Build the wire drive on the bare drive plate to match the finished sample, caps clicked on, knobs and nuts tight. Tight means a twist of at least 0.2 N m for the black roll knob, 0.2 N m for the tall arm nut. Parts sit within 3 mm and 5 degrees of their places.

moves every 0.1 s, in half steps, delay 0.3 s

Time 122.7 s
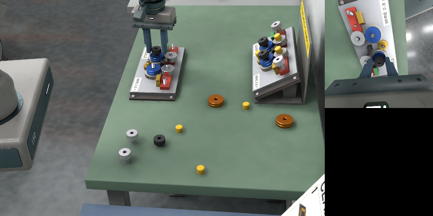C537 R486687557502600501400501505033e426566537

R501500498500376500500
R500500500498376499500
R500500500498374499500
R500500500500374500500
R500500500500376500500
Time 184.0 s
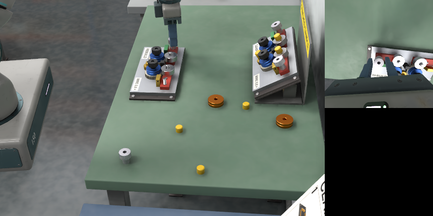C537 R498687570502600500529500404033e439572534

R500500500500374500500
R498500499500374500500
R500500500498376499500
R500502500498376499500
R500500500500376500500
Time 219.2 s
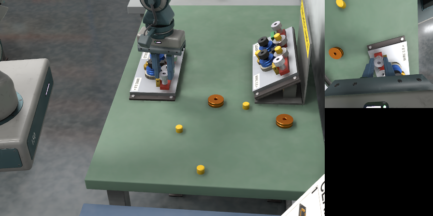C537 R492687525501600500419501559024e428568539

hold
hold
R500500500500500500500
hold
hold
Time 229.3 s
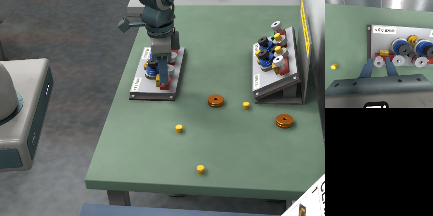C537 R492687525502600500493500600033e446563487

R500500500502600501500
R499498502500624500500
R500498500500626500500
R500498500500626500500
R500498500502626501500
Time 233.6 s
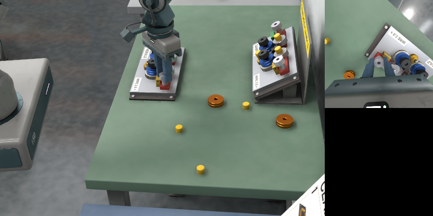C537 R492688525502600500444500583035e427570542

R499500497498374499500
R500500500500374500500
R498500499500374500500
R498500499498376499500
R498500499498376499500
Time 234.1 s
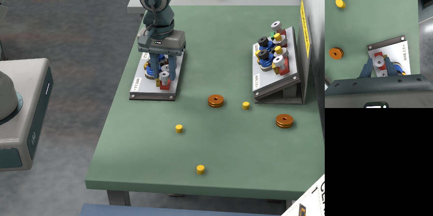C537 R492687525502600500400502510033e431564531

R500500500498374499500
R500498500500374500500
R500500500498376499500e511494466
R500500500498376499500
R500500500497376501500
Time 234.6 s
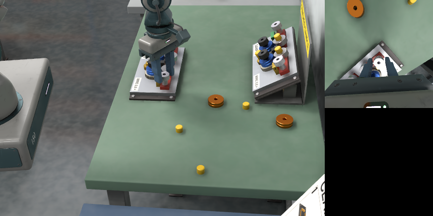C537 R492687525502600501447502415033e434561519

R501498498497374501500
R498500499500374500500
R497500501500376500500
R500500500500376500500
R500500500498376499500
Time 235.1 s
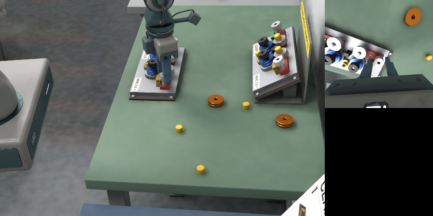C537 R492687525502600500552499415033e438560510

R500500500498374499500
R498500499498374499500e513502468
R500500500500376500500
R500502500500376500500
R500500500500376500500
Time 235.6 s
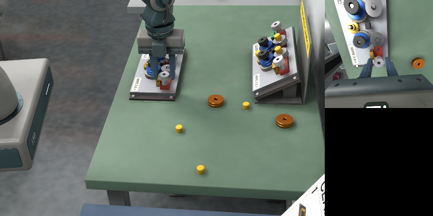C537 R492687525502600500598498520033e441560500

R500500500498376499500
R500500500498376499500
R500500500500382500500
R501500498500424500500
R500500500500470500500
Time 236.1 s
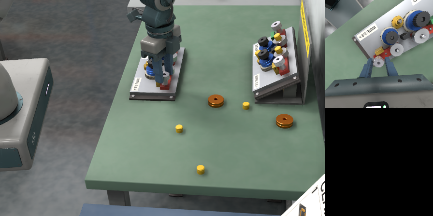C537 R492687525502600500537499593033e445562490

hold
hold
R499500497502548501481e489494522
R499500497502596501500
R500500500500620500500
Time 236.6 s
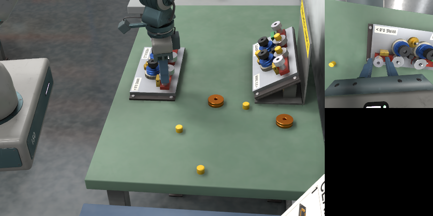C537 R492687525502600500493500600033e447563487

R500500500500622500500
R500500500500622500500
R500500500502622501500
R500498500502622501500
R500498500502622501500
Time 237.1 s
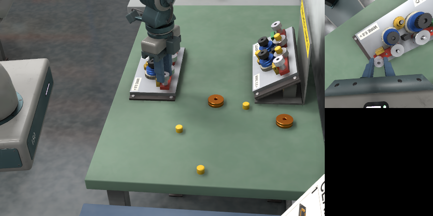C537 R492688525502600500570499571024e443561496

R500498500500620500500
R500498500500620500500
R500498500502620501500
R500498500502622501500
R500498500502622501500
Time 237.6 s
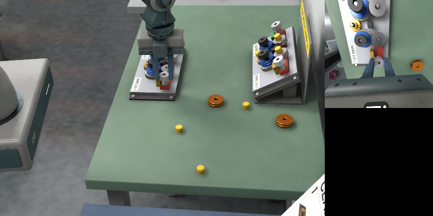C537 R492688525502600500596499472024e439560505

R500498500502622501500
R500498500502620501500e485502543
R500498500502620501500
R500498500502620501500
R500498500502622501500
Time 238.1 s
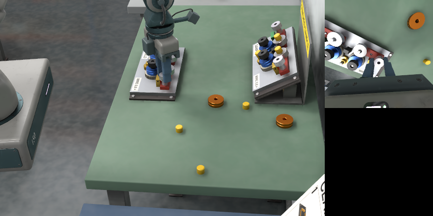C537 R492688525502600501521500402024e436560515

R500498500502622501500
R500498500502618501500
R500496500502598501500
R502496501503578499500
R502496501501566498500
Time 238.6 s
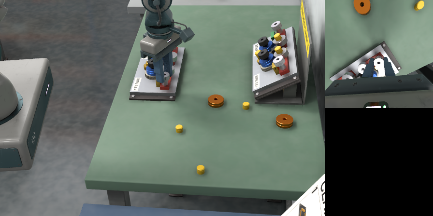C537 R492688525501600500418501442024e433562525

R502496501500562500500
R500500500500478500500
hold
hold
hold
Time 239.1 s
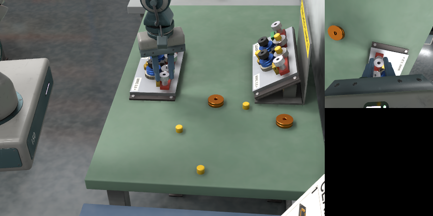C537 R492688525501600500400501491025e432564529

hold
R501500498500530500500
R501500496498562499500
R501500498500576500500
R500500500501566498500
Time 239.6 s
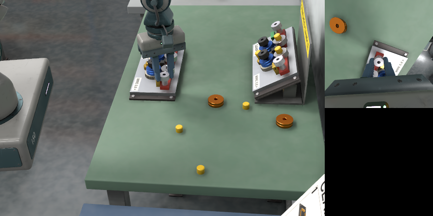C537 R492688525501600501404501471024e432563528

R500500500501542498500
hold
hold
hold
R500500500500500500513
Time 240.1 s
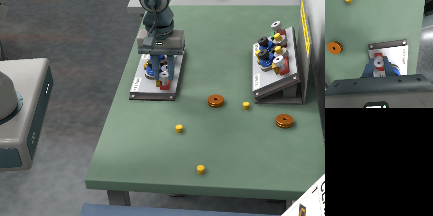C537 R492688525502600500402502521025e430565533

hold
hold
hold
R501488498
R501466496
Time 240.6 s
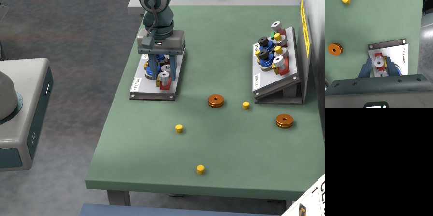C537 R492688525502600500402502521038e430565533

R506454474500498500500
R512464438500496500500
R522484401500494500500
R526500379500494500500
R527512373500494500500e551508452
R525520377500494500500
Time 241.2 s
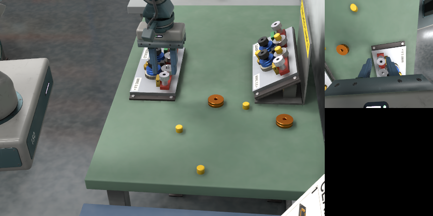C537 R493680517502600500402502519038e430561526

R522526397500494500500
R515530424
R509524456500498500500
R503512482
hold
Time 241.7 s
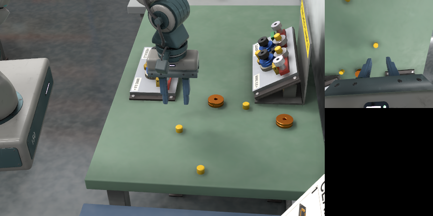C537 R500685487502600501401502514038e443564514

hold
hold
R499516502498500499493
R497532501
R497542501
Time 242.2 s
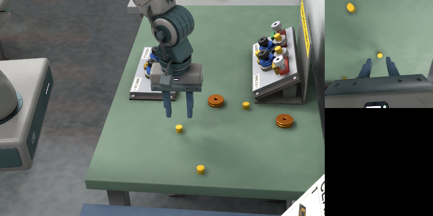C537 R500687483502600501401502513038e445565513

R498540499
R498530499
R498520499
R500510500
hold
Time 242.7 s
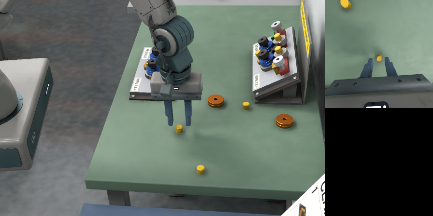C537 R500696484502600500401502513031e450570513

R500500500
hold
R500500500500500500478
R500500500
hold
hold
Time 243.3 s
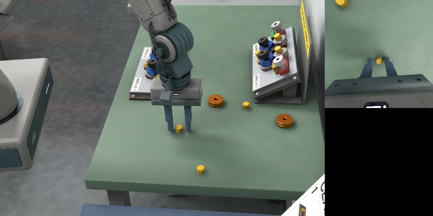C537 R500697484502600500401502513031e450570512

R500496500
R498474506
R495450517
R485436548
R476438577
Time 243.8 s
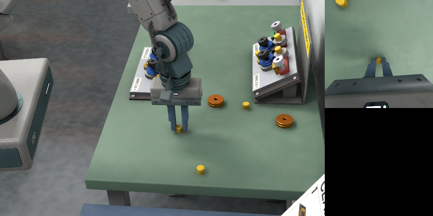C537 R500695484502600500401502513016e449569513

R471448600
R467460610
R467472612
R466480613
R465486615e447496546
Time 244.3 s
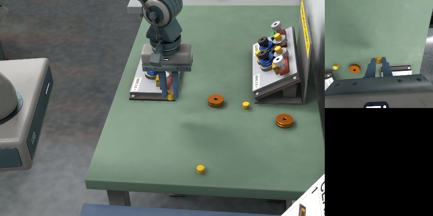C537 R494681504502600500401502513016e432560521

R467490616e450502545
R468496614e457506543
R467502610e462508541
R471510594
R478518573
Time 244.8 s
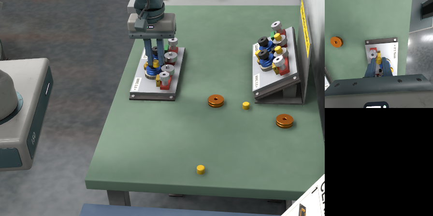C537 R485678533502600500401502513016e419559532

R488528541
R496534516
R499526502
hold
hold
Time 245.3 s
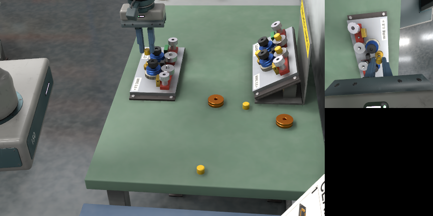C537 R480684549502600500401502513016e416563540

hold
R502500501
R499504502499500502500
R499508502
R499512502
R500512500
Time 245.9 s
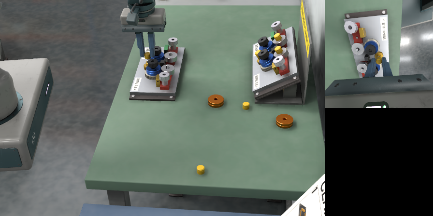C537 R481684549502600500401502513016e417564541

R500512500
R500512500
R500512500
R501512498
R501512498
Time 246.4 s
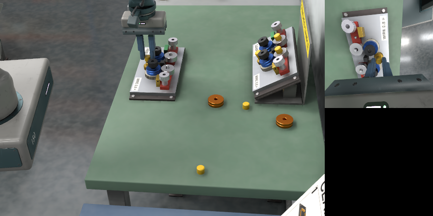C537 R480688550501600500401501513016e419565542

hold
R498508499
R498502499
R498498499
R498496499
hold
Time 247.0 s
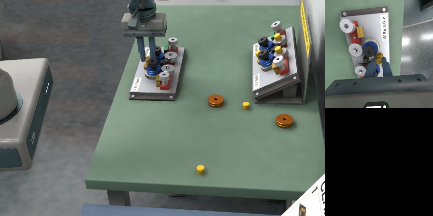C537 R480688550502600500401502513016e419566542

hold
R500500500
hold
hold
hold
R498500499500500500515
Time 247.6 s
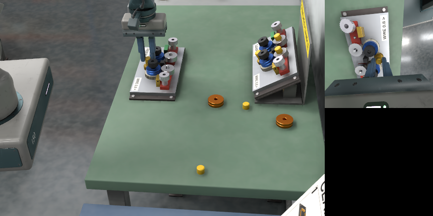C537 R480688550501600500401501513016e419566542

hold
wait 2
R502496501
R501476498
R503454497
R523452481
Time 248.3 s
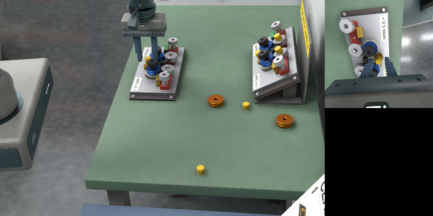C537 R480688550501600500401501513031e419566542

R549466463
R579484443499500502500
R594492430
R602500422
R604504421
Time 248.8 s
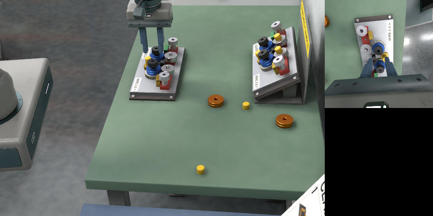C537 R492679541501600500401501513031e421563538

R604506421
R604508423
R602512422
R602514422
R599518425
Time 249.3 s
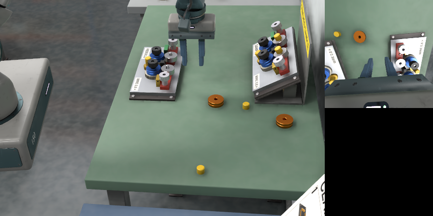C537 R516680523500600499401500513031e442573532

R589520432503500499500
R568524447
R546524465e538544481
R524516484
hold
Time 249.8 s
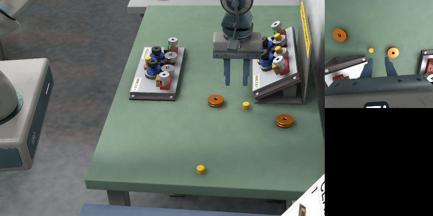C537 R539685505500600500401500513031e461587521

hold
hold
R500516500
R497532501
R498544499
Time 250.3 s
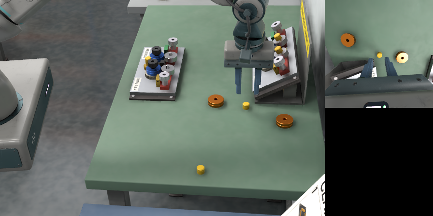C537 R542687503501600500401501513031e463590521

R498542499
R498534499500502500500
R500522500
R500512500
hold
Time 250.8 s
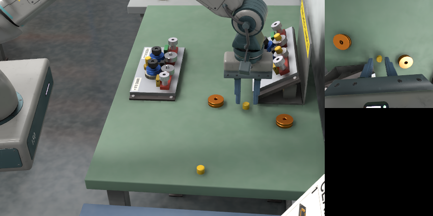C537 R541696503501600500401500513031e466595521

hold
hold
R500500500500500500478
hold
hold
hold
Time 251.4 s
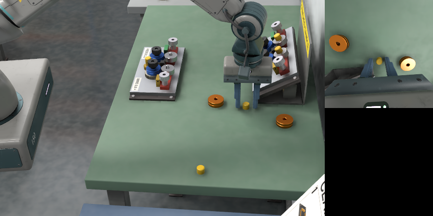C537 R541697503501600500401501514017e466595521

R500484500
R500458500
R495438507500494500500
R486436514500488500500
R469448535500470500500
R445458562500446500500
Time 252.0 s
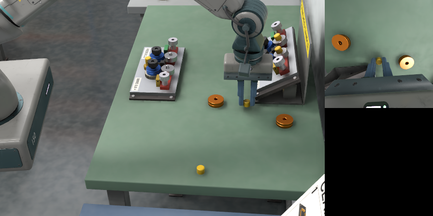C537 R541692503501600500401501514016e464592521

R425470586498428499500
R417478596497420501500
R415486595499418502500
R415492595499416502500
R415496595500416500500
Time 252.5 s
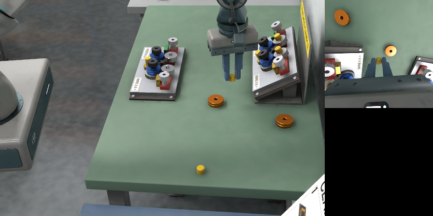C537 R529681517502600500404502472016e450577526

R416500598499418502500
R419504595499420502500
R424510588500424500500e462484519
R437516572500438500500
R457524550500458500500
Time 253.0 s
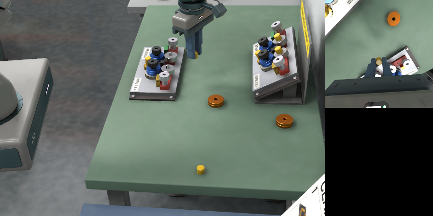C537 R508679542501600500448500415016e437567529

R477522525502478501500
R490512509502492501500
R497502501
hold
hold
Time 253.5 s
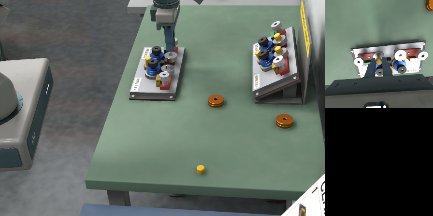C537 R496684556501600500486500401016e433567532

R503500499
R503504497
R503508497
R503510499
R500510500
R500512500
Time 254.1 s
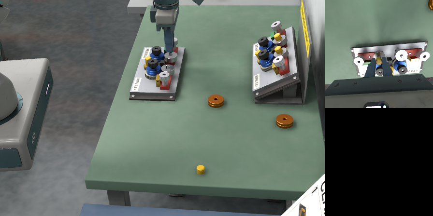C537 R496685556501600500486501401016e434567532

R500516500
R500516500
R500510500
R502512501
R502510501
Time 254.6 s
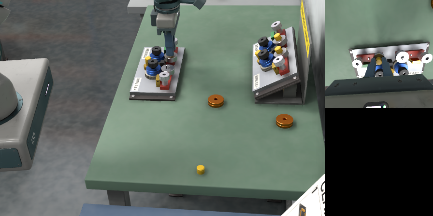C537 R496687555501600500486500401016e435568533

R502504501
R500498500
R500494500
hold
hold
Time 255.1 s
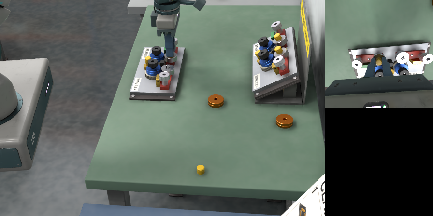C537 R496688555501600500486500401016e435568533

R500500500
hold
hold
hold
R500500500500500500515
hold
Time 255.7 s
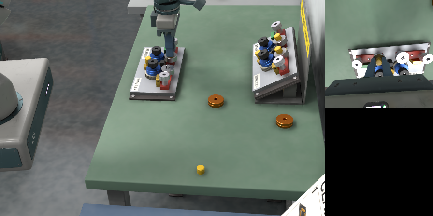C537 R496688555501600500486501401016e435568533

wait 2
R499496497
R499476497
R501456492
R507456462
R511472425
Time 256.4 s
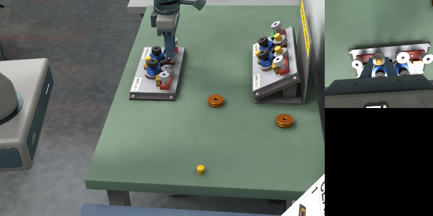C537 R496686555501600500486500401031e434567532

R515486392
R516492377
R517496371
R516500368
R516502368
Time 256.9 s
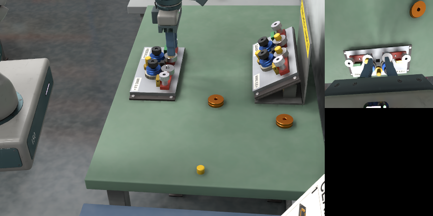C537 R498679539501600500486501401031e434561521

R517504369
R517506369
R517506369
R517508369e526510450
R517508369
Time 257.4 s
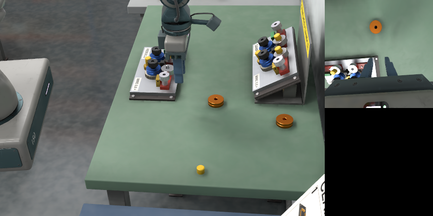C537 R503679505501600500486501401031e439560506

R517510371
R517512371
R517516376
R515518386
R512520410
